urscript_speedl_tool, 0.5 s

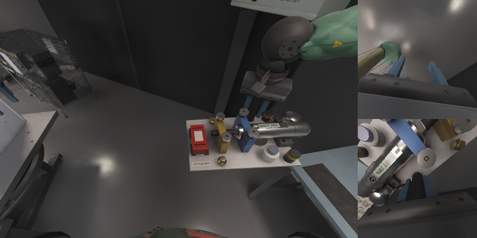R 238 308 328, 5 100 1, -88 4 47, 30. L -630 334 386, 0 100 0, -6 0 100, 62. Base. Head 0 46. Camera 845, 0 72 69, 100 0 0

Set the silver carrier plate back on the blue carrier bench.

speedl(in_tool([0.000, 0.003, 0.002, -0.01, 0.02, 0.00]), a=5) # right
rq_move(254) # right
speedl(in_tool([0.001, 0.001, 0.001, 0.00, 0.00, 0.00]), a=5) # left
rq_move(112) # left
set_base([-0.010, -0.206, -0.461])
set_head([0.00, 0.00])
